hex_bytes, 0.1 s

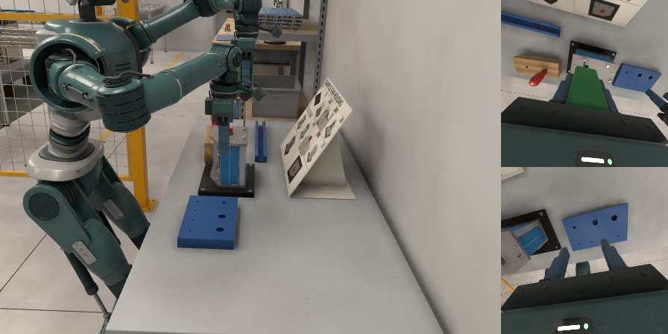R -51 387 1060, 0 100 0, -1 0 -100, 60. L -2 285 1330, 1 100 0, -2 0 -100, 42. Base. Camera 1390, 1 39 92, 100 -4 0

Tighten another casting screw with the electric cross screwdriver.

80080080080080080074D7FD801807800800800B62800800800
